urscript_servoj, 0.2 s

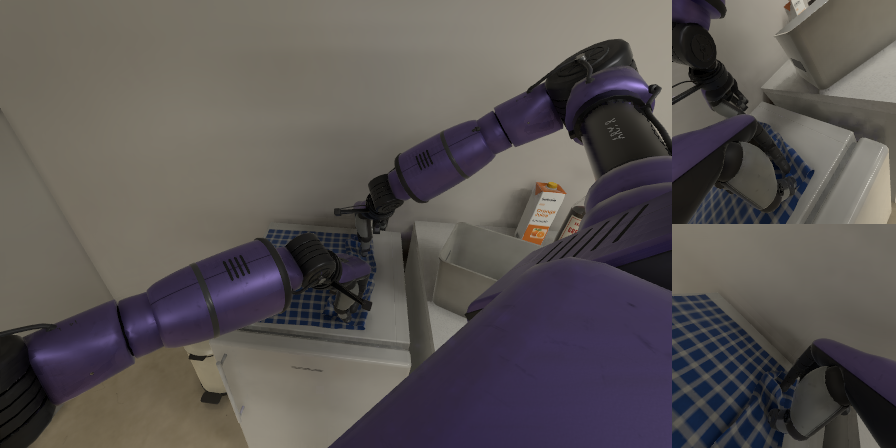R joints -56 121 22 105 47 -45 103, 744 -680 28, 0 0 -100, 83 -56 0, 24, tips 26 47 218, 27 118 220, 11 76 129, -17 71 113, -38 69 102. L joints 75 -18 -95 72 -124 53 -149, 540 -446 25, 0 0 -100, -39 92 0, 0, tips 27 -64 214, 28 -101 216, 12 -76 117, -17 -71 105, -37 -71 95. Torso joints 525. Head -38 34. Camera 112 -55 730, 65 -51 -57, -61 -79 1
servoj([-0.9715, 2.1093, 0.3922, 1.8257, 0.8285, -0.7914, 1.7904]) # right
rq_move(219) # right
set_thumb([0.026, 0.047, 0.218]) # right
set_index([0.027, 0.118, 0.220]) # right
set_middle([0.011, 0.076, 0.129]) # right
set_ring([-0.017, 0.071, 0.113]) # right
set_little([-0.038, 0.069, 0.102]) # right
servoj([1.3061, -0.3208, -1.6607, 1.2573, -2.1653, 0.9177, -2.5930]) # left
rq_move(255) # left
set_thumb([0.027, -0.064, 0.214]) # left
set_index([0.028, -0.101, 0.216]) # left
set_middle([0.012, -0.076, 0.117]) # left
set_ring([-0.017, -0.071, 0.105]) # left
set_little([-0.037, -0.071, 0.095]) # left
set_torso([0.525])
set_head([-0.6615, 0.5930])

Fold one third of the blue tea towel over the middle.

servoj([-0.9750, 2.1097, 0.3925, 1.8253, 0.8250, -0.7914, 1.7937]) # right
rq_move(213) # right
set_thumb([0.026, 0.043, 0.218]) # right
set_index([0.026, 0.119, 0.219]) # right
set_middle([0.011, 0.077, 0.130]) # right
set_ring([-0.017, 0.070, 0.115]) # right
set_little([-0.037, 0.068, 0.104]) # right
servoj([1.3050, -0.3211, -1.6619, 1.2565, -2.1662, 0.9172, -2.5927]) # left
rq_move(245) # left
set_thumb([0.027, -0.059, 0.216]) # left
set_index([0.028, -0.106, 0.219]) # left
set_middle([0.012, -0.076, 0.113]) # left
set_ring([-0.018, -0.072, 0.101]) # left
set_little([-0.037, -0.072, 0.091]) # left
set_head([-0.6611, 0.5900])
